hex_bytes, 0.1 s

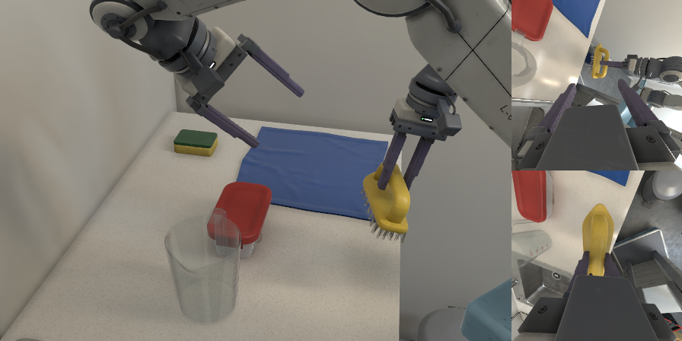R 220 516 727, -22 98 -4, 98 22 -3, 25. L 21 354 660, 65 71 28, 65 -71 27, 80. Camera 718, 0 56 83, 100 0 0

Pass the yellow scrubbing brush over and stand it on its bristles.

7907C584B798826876C807D97D07CA80080080000B
